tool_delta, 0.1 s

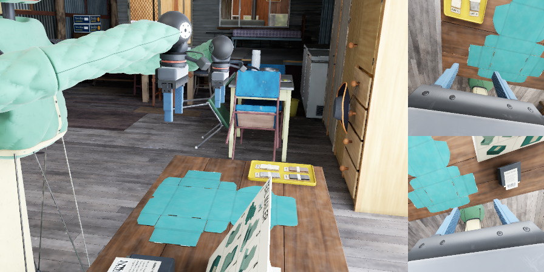R -75 246 968, -1 100 0, -23 -1 -97, 78. L 65 328 1466, -1 100 0, -23 0 -97, 77. Base. Camera 646, 0 30 95, 100 -1 0

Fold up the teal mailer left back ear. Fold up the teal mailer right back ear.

R515487551500501499488 L508504541499501499487 B500500500
